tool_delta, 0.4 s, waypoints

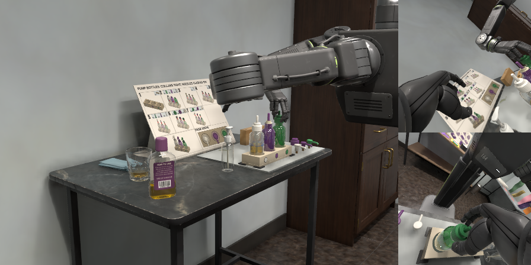R 284 249 1458, 0 100 1, 35 0 -94, 43, tips 13 11 105, 20 67 105, 5 67 105, -8 34 56, -18 33 50. L 82 175 1278, -7 77 64, 8 64 -76, 25, tips 6 -21 104, 17 -79 105, 5 -37 53, -9 -36 47, -18 -35 42. Base. Camera 397, 0 20 98, 100 1 0

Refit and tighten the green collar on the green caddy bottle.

R501500500500500500486t500509500i500491500m500491500r500500500l500500500 L500500500500500500501t500500500i500500500m500500500r500501500l500500500 B500500500
